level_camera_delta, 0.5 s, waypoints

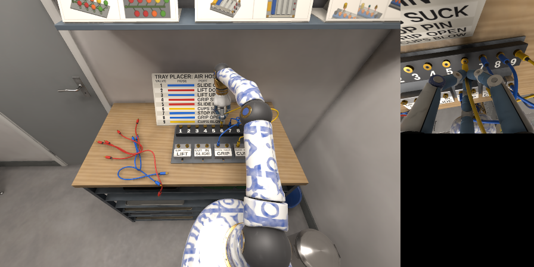R 122 623 635, 10 98 -17, 80 -18 -57, 5, tips 0 -10 148, 8 3 147, -10 6 148. Base. Head 0 50. Camera 734, 0 77 64, 100 0 0

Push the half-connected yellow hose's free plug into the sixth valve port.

R500502502500500500495t500502500i500499499m506494496 B500500500
